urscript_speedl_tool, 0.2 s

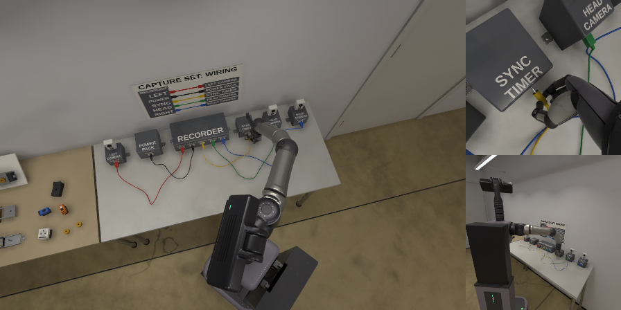R 103 1481 686, -63 76 -13, 74 65 20, 0, tips 15 29 90, 16 47 91, 5 37 53, -8 36 47. Base. Camera 1514, 1 93 38, 100 -1 0

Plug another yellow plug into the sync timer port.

speedl(in_tool([0.000, -0.002, 0.012, 0.00, 0.00, 0.00]), a=5)
rq_move(255)
set_thumb([0.000, 0.000, 0.000])
set_index([0.000, 0.000, 0.000])
set_middle([0.000, 0.000, 0.000])
set_ring([0.000, 0.000, 0.000])
set_base([0.000, 0.000, 0.00])
